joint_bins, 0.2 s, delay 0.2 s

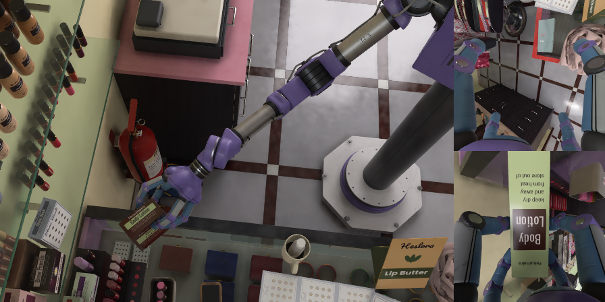R joints 39 23 55 22 -31 -34, 909 -569 184, 90 -24 -36, 43 62 66, 78, tips 0 -50 178, 48 3 177, 4 48 177, -46 -4 177. L joints 24 115 135 -112 87 -85, 475 416 482, 54 20 -82, -13 -94 -31, 195, tips 0 110 179, 110 0 179, 0 -110 179, -110 0 179. Camera 1099 -205 1555, -33 -20 -92, -57 82 2

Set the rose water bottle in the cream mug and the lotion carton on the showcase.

110 134 153 168 120 102 82 128 128 128 128 128 128 127 128 128 128 128 128 128 129 128 129 127 129 255 128 128 128 128 128 128 128 128 128 128 128 128
